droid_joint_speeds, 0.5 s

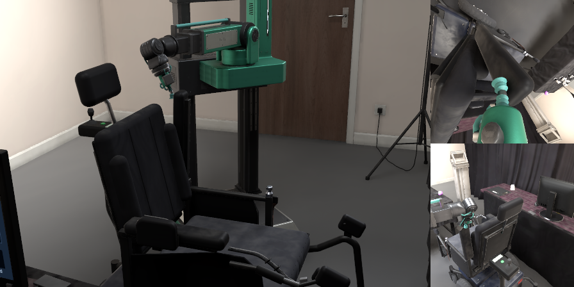R joints 58 92 44 58 24 -97 -56, 418 -436 971, 30 29 -91, -4 95 30, 40. Torso joints 630. Camera 2217 -1059 1449, -87 38 -33, 40 91 -2

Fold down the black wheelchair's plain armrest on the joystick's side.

[-0.35, -0.03, -0.012, -0.013, 0.01, 0.17, 0.31, 0.00, 0.000]
